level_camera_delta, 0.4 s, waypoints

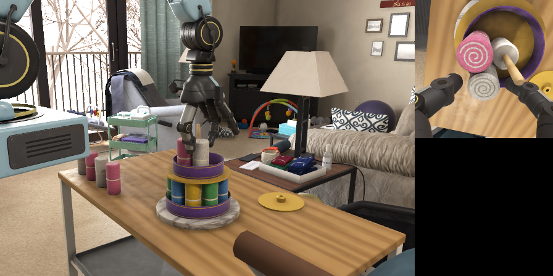R -14 254 974, 0 100 0, 59 0 80, 59, tips 0 -42 176, 30 123 158, 0 40 178, -30 124 157. Camera 473, 0 24 97, 100 -1 0

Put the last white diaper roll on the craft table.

R500502500500500500495t500504500i500502499m500496500r500500501
